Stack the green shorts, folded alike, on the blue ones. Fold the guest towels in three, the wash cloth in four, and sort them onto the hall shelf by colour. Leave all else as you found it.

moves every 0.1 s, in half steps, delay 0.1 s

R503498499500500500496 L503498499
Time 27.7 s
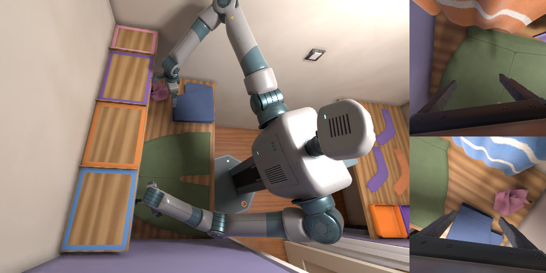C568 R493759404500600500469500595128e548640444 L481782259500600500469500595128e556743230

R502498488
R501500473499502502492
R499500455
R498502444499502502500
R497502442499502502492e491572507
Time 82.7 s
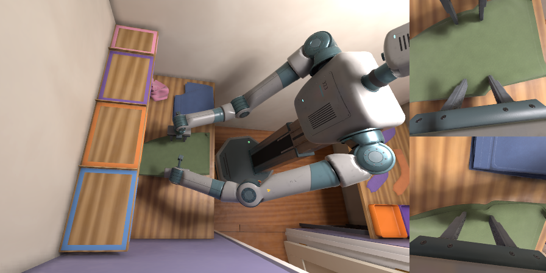C568 R507802351500600500600500498068e589725377 L506802302501597526600500498063e581700264

hold
R502498501500500500500
hold
hold
R502496501500500500505
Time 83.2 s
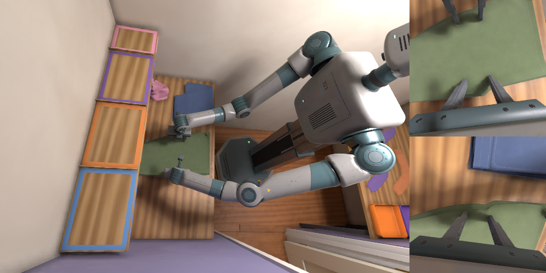C568 R507802351499600500600501498062e589726377 L506802302500597526600500498063e581700264

hold
R502496501500500500495
R502498501
hold
hold
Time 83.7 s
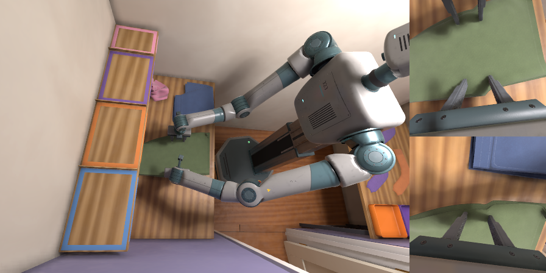C568 R507802351500600500600500498062e589726377 L506802303500597526600500498063e581700264

L503496503
L505496504
hold
R502498501500500500505
hold
R502498501500500500495
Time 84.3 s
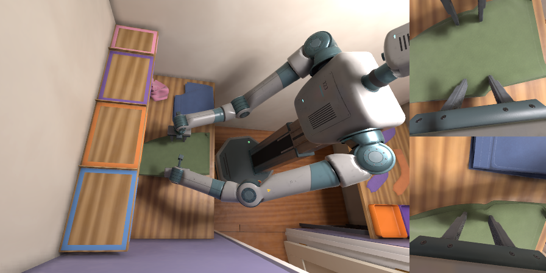C568 R507802351500600500600500498067e589726377 L507802303500597526600500498063e581700264

hold
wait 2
L504498501
R502502501 L503502503
R502504501500500500505 L503504503
R502506501 L503504503
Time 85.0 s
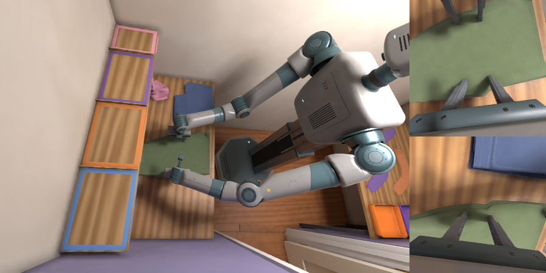C568 R507802351500600500600500498062e589725377 L507802303500597526600500498063e581700264

R502506501500500500495 L504504501
R502508501 L504504501
hold
hold
hold
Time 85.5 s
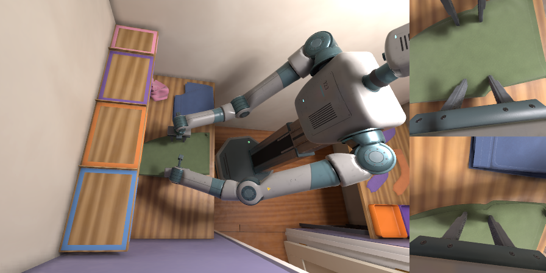C568 R507803351500600500600500498063e588725376 L507802303500597526600500498063e581700266

hold
R504504501499500502490 L504504501500500500490
R504506501499500502490 L504504501500500500490
R504506501500500500497
R502506501500500500503 L506504502500500500503
R504506501500500500492 L506504502500500500494
